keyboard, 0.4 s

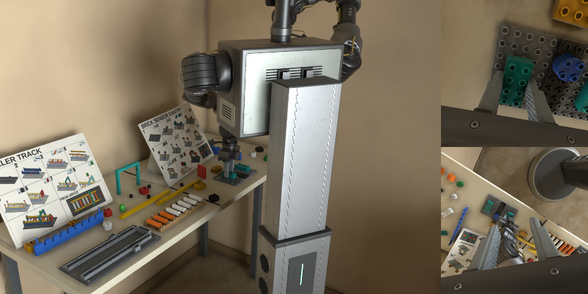R 246 344 1754, 0 100 0, 18 0 -98, 41. L 50 818 1800, 0 100 1, 55 0 83, 30. Base. Camera 855, 1 36 93, 100 -2 0

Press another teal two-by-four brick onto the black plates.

L> a1 f11 e1 x30
